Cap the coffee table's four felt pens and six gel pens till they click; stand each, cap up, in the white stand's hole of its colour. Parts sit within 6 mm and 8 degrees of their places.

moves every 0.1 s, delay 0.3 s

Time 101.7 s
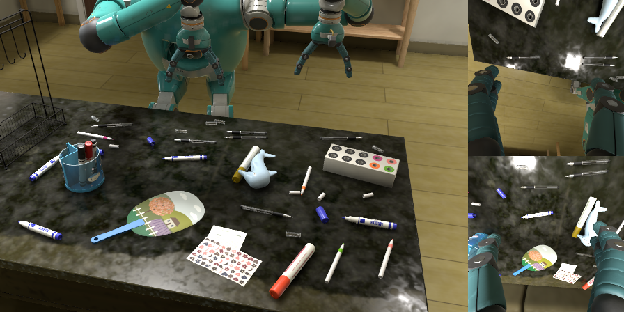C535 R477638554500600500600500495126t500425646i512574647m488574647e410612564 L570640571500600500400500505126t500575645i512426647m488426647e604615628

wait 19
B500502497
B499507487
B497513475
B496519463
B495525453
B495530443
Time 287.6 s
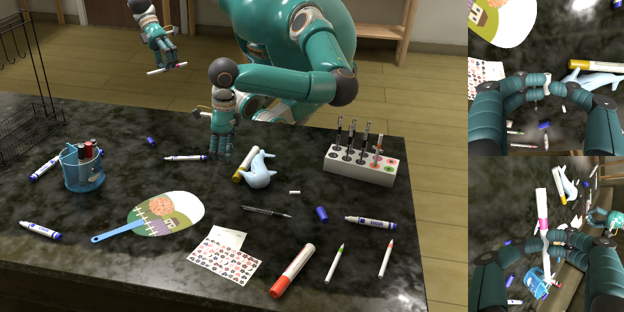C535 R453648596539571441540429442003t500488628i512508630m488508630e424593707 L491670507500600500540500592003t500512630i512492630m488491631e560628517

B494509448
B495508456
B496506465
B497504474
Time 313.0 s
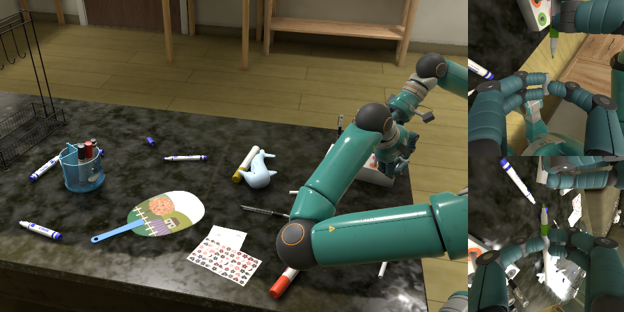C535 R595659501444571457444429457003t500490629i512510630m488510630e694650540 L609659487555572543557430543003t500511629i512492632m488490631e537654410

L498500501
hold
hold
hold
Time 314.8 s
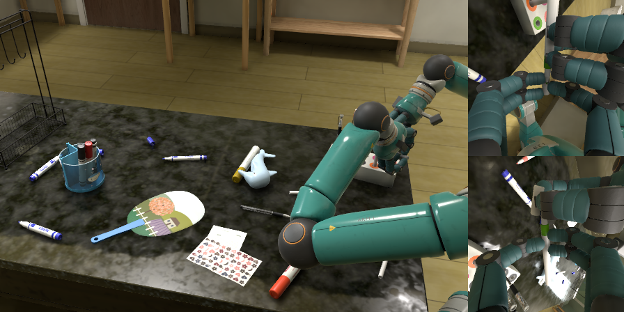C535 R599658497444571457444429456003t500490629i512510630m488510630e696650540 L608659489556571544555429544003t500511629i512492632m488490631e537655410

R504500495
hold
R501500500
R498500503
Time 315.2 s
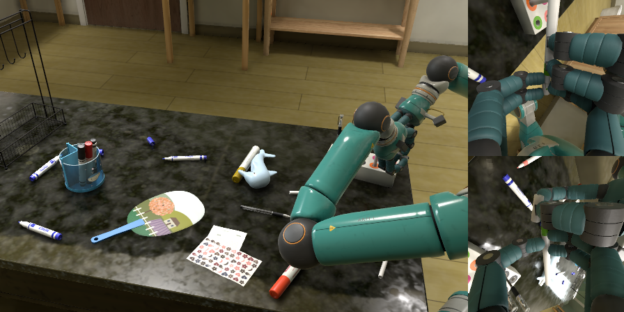C535 R600658495444571457444429457003t500490629i512510630m488510630e697650540 L608660489556571544555429544003t500511629i512492632m488490631e537655410

R497500504
R497500504
R498500503
Lt500484485i500506498m500516488
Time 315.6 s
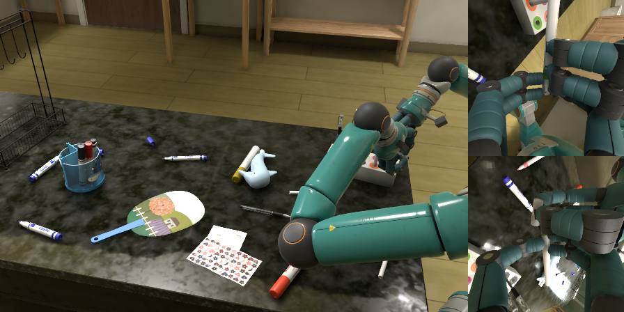C535 R600658495444571457444429457003t500490629i512510630m488510630e697650540 L608659489556571544555429544003t500511629i512492632m488490631e537655411

hold
hold
L500500499501499501500
L501499499503496502500
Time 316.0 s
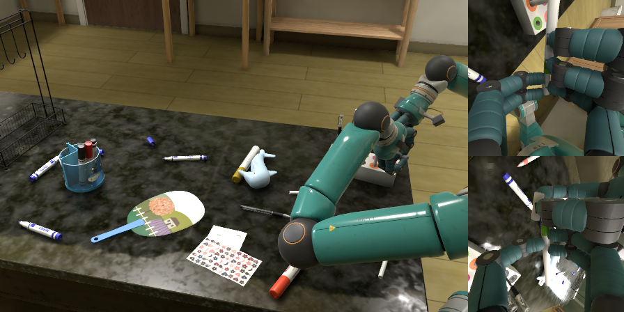C535 R599658496444571457444429456003t500490629i512510630m488510630e697650540 L608659489556571544555429544003t500511629i512492631m488490631e537655410

L502499498505494504500
L502500498506494505500
L500500499505494504500
L498500501503497502500
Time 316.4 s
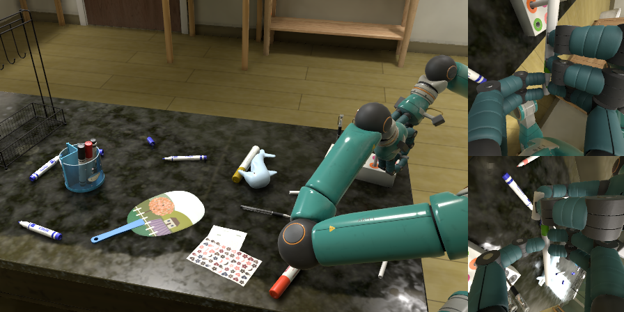C535 R599658496444571457444429456003t500490629i512510630m488510630e697650540 L608659489552570548555429544003t500511629i512492631m488490631e537655409

R500500501 L497500503501499501500
L496499504
R500500500 L497499503
L497499503
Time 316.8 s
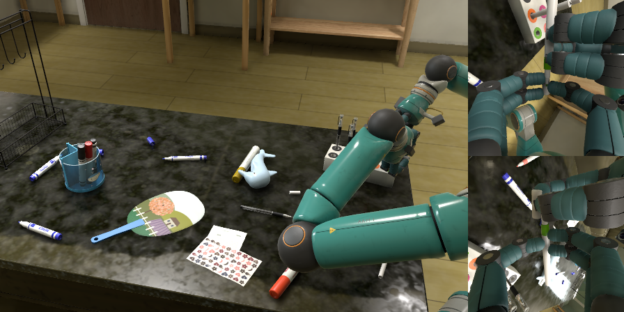C535 R599658496444571457444429456003t500490629i512510630m488510630e696650540 L608659489546570555556429543003t500511629i512492631m488490631e537655409

L496499504
L496499504
L496499503i500507497
L498499501
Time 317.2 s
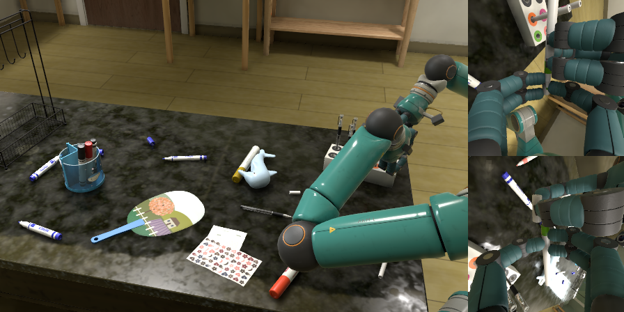C535 R599658497444571457444429457003t500490629i512510630m488510630e696650540 L607659490546570555556429543003t500511629i512492631m488490631e537655409

L499499499
L501500498
L501500497
hold
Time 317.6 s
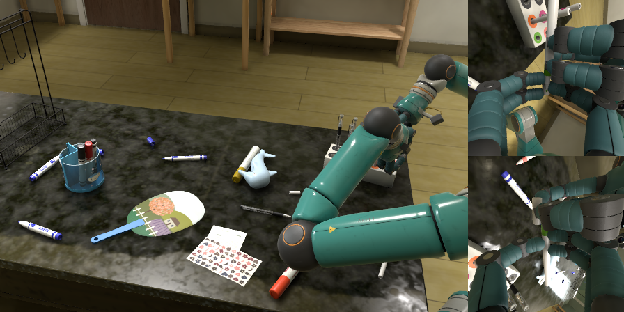C535 R599658497444571457444429457003t500490629i512510630m488510630e696650540 L607659490546570555556429543003t500511629i512492631m488490631e537655409

hold
hold
R499500502
R497500504
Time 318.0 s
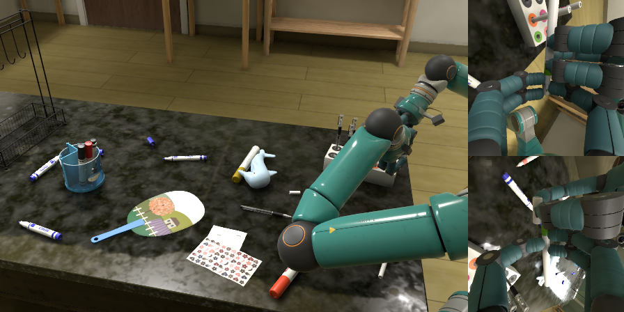C535 R599658496444571457444429457003t500490629i512510630m488509630e696650540 L607659490545570555556429543003t500511629i512492631m488490631e537655409

R495500506
R495501507
R495501507
R494500507
R494499507
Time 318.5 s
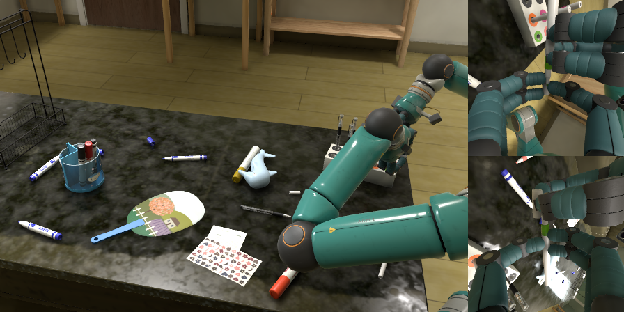C535 R597658499444571457444429456003t500490629i512510630m488509630e695650540 L607659490545570555556429543003t500511629i512492631m488490631e537655409

R495499506
R497500505
R498500504
hold
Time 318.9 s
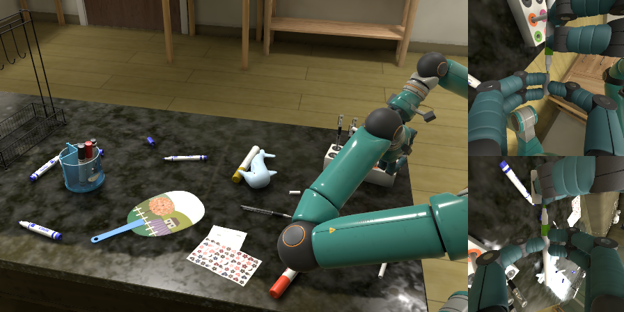C535 R595658501444571456444429456003t500490629i512510630m488509630e694649540 L607659490545570555556429543003t500511629i512492631m488490631e537655409

R499500501
hold
hold
hold
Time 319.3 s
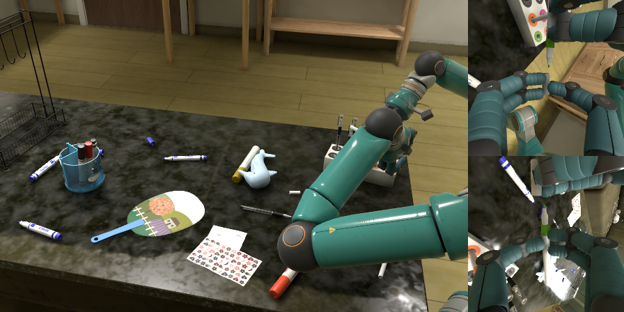C535 R595658503444571457444429456003t500490629i512510630m488509630e694649540 L607659490545570555556429543003t500511629i512492631m488490631e537655409

R501502500498500499500
R502504500496500497500
R502506499496500497500
R503506498496500497500
R503505498496500497500 Lm500515489
R503504499496500497500
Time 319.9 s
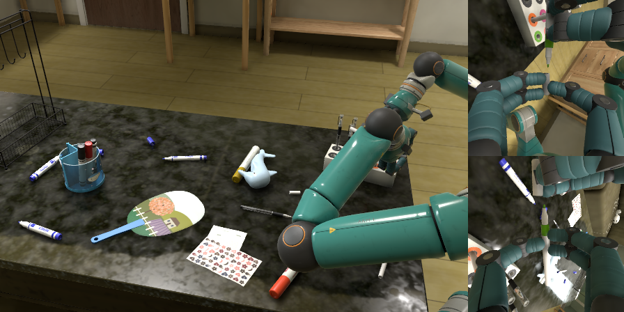C535 R595659503446570454443429459003t500490629i512510630m488509630e694650540 L607659490545570555556429543003t500511629i512492631m488490631e537655409

R502502499
hold
hold
hold
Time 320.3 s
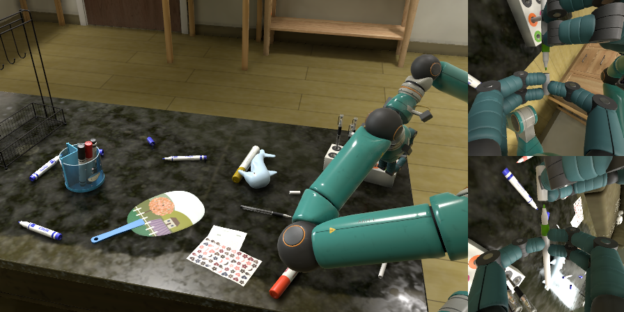C535 R596662502449570450440429463003t500490629i512510630m488509630e694651540 L607659490546570555556429543003t500511629i512492631m488490631e537655409

R501500499
R502500498
R502500497 Li500508496
R503500497
R503500496
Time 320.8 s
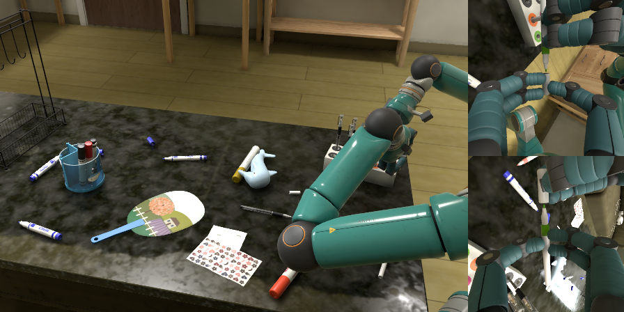C535 R597661501449570450440429463003t500490629i512510630m488509630e694651540 L607659490546570555556429543003t500511629i512492631m488490631e537655409

R504499495
R504499495
R503499496
R503500496
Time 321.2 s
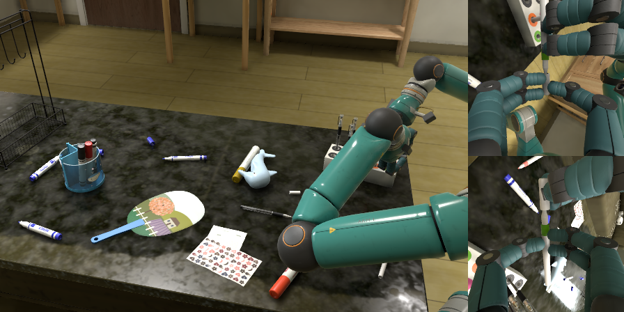C535 R598661499449570450440429463003t500490629i512510630m488509630e695651540 L607659490546570555556429543003t500511629i512492631m488490631e537655409

R504500495
R504499494
R505499493
R499501501 L500500500500500500500
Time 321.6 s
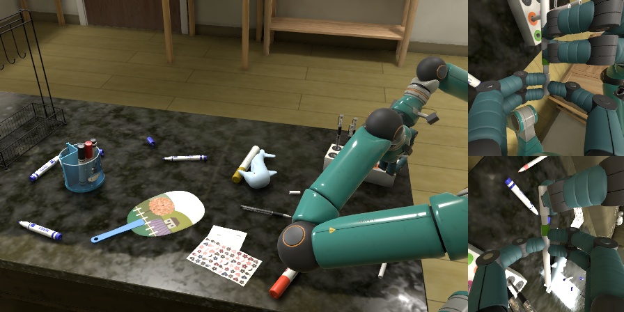C535 R599661498448570451440429463003t500490629i512510630m488509630e696651540 L607659489546570555556429543003t500511629i512492631m488490630e537655409

R498501502 L499500501
hold
hold
L500500500
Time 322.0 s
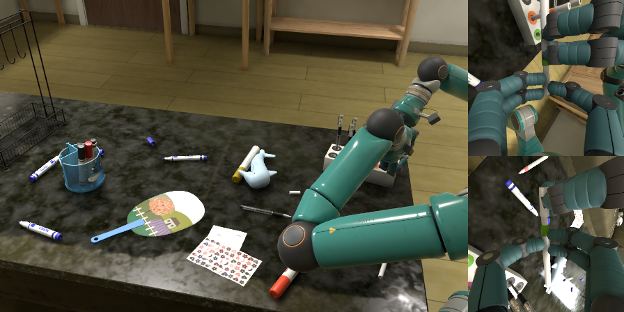C535 R599661498449570450440429463003t500490629i512510630m488509630e696652539 L607659489546570555556429543003t500511629i512492631m488490630e537655408

hold
R499500501
R498501503
R497501504
R497501504
R497500504
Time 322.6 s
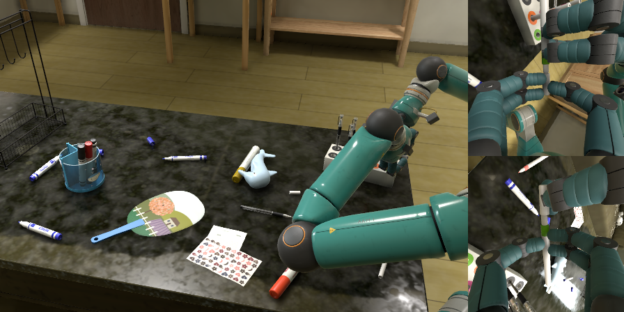C535 R599661499449570450440429463003t500490629i512510630m488509630e696651539 L607659489546570555556429543003t500511629i512492631m488490630e537655409

Lm500515491
hold
hold
R499500501
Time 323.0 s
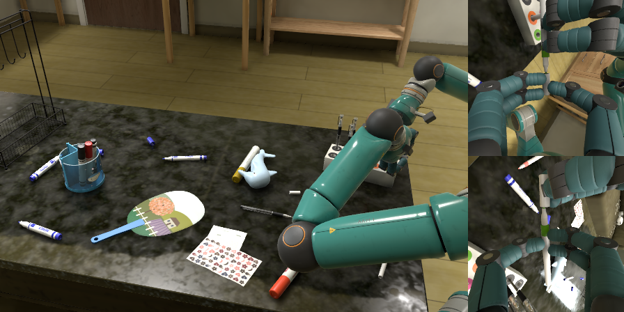C535 R598661500449570450440429463003t500490629i512510630m488509630e695651539 L607659489546570555556429543003t500511629i512492631m488490630e537655409

R497501503
R495501506
R494499509
R498494513 L498503502499499502500
R505489517 L495508504497499505500
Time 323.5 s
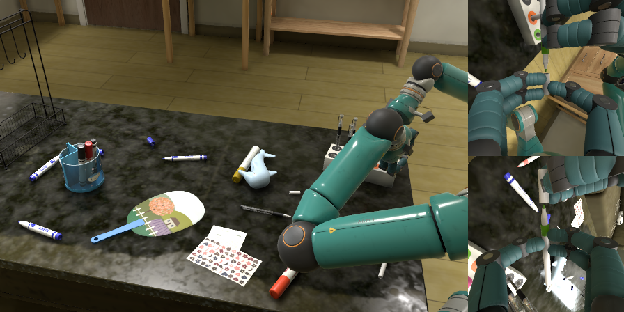C535 R597662502449570450440429463003t500490629i512510630m488509630e694651539 L607659489546570555556429543003t500511629i512492631m488490630e537655409

R517486523 L488517507493498511500
R526486528 L482527511489496516500
R531491529 L478535515485495521500
R530495527 L475539517483495524500
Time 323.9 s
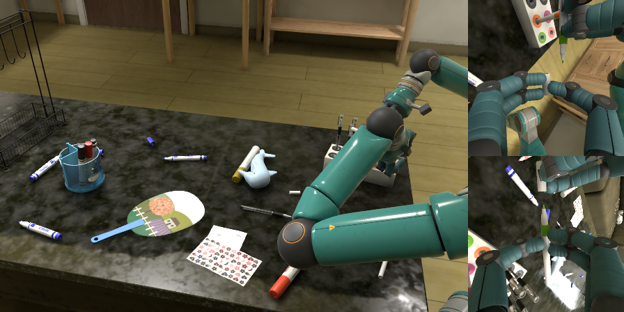C535 R599658509449570450440429463003t500490629i512510630m488509630e697649541 L605663491539576552561436547003t500511629i512492631m488490630e537654412

R523498521 L474541518483494525500
R514500513 L475542516484494524500
R507500507 L479541513486496520500
L485536509490497515500
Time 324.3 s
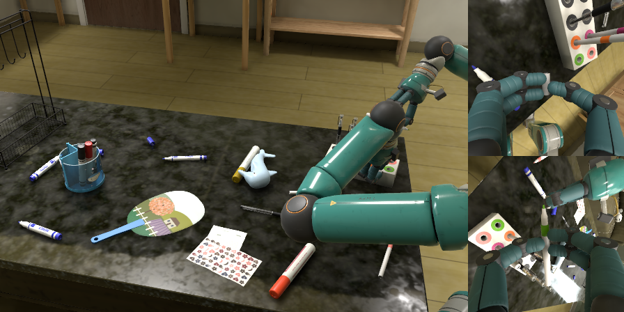C535 R611655520449570450440429463003t500490629i512510630m488509630e708646541 L594680497507594534572472563003t500511629i512492631m488490630e541649426

R500500500 L492531505494498509500
L497525503
L499519501
L499512500500500500500
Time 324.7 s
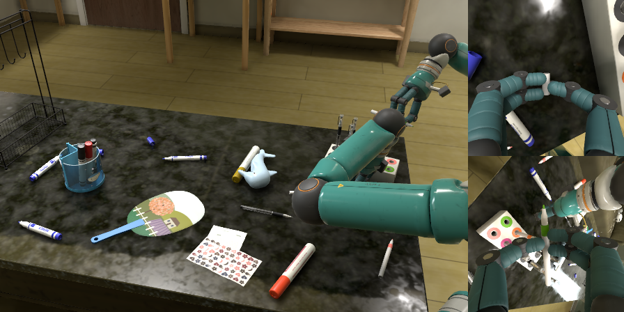C535 R613655522449570450440429463003t500490629i512510630m488509630e710645541 L586696501484597518572499569003t500511629i512492631m488490630e547651435

L500507500
L500504500
hold
hold
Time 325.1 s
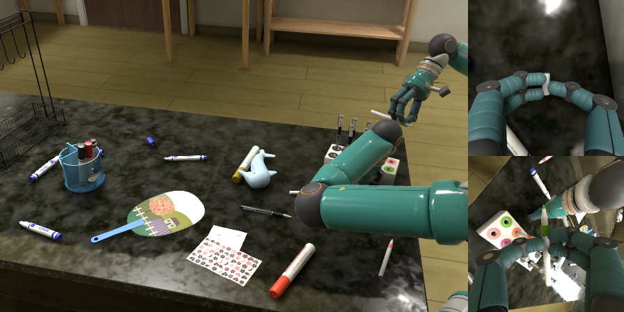C535 R613655522449570450440429463003t500490629i512510630m488509630e710645541 L586702501483597517572500569003t500511629i512492631m488490630e547653435

hold
Lt500491493i500504498m500508495
Lt500500501i500501500m500501500
Lt500502500i500499500m500499500
Lt500503499i500497500m500497500
Lt500504499i500495500m500495500
